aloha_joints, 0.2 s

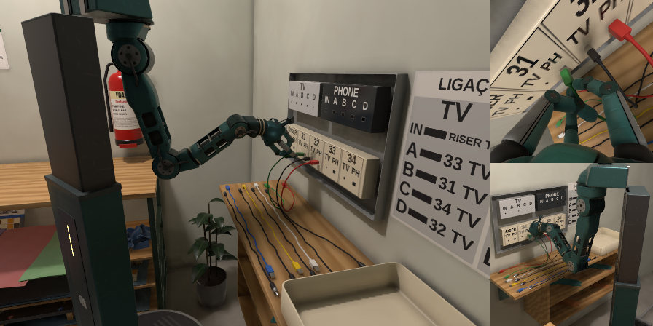R joints 44 7 119 23 -43 145, 477 -338 213, 54 -50 -68, -72 14 -67, 16, tips 0 29 106, 10 6 149, -8 5 148. Torso joints 751. Base. Camera -421 -826 493, 75 60 -30, 63 -78 1
[0.766, 0.115, 2.069, 0.405, -0.748, 2.525, 0.11, 0.000, 0.029, 0.106, 0.010, 0.006, 0.149, -0.008, 0.005, 0.148, 0.751, 0.000, 0.000, 0.000]

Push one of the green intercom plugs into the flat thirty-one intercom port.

[0.764, 0.117, 2.066, 0.405, -0.746, 2.525, 0.07, 0.000, 0.029, 0.106, -0.007, -0.004, 0.136, 0.009, -0.005, 0.135, 0.751, 0.000, 0.000, 0.000]
